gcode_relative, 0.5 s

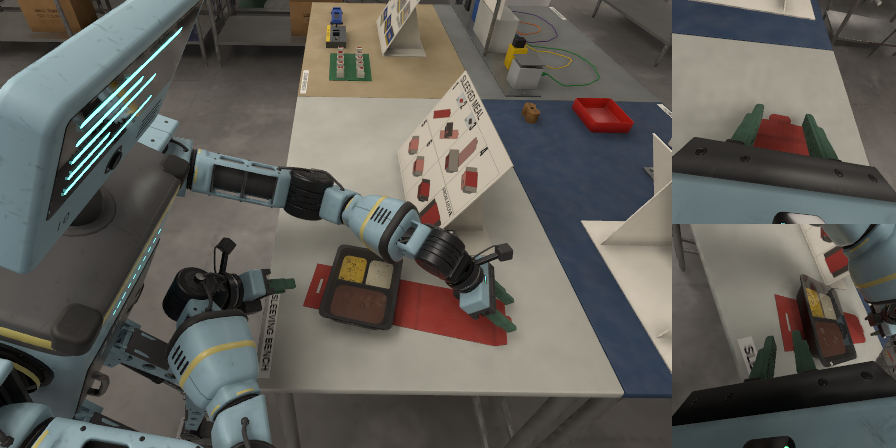R 357 124 913, 62 56 -55, 71 -10 70, 24. L 808 114 899, 76 -11 -65, -14 -99 0, 55. Base. Camera 499 -370 1593, -5 71 -70, 100 9 1

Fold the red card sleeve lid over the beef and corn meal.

T1 G91 G1 X0.2 Y4.3 Z-1.3 A0.0 B0.0 C0.0 S23.2
T2 G91 G1 X2.5 Y-1.2 Z-2.9
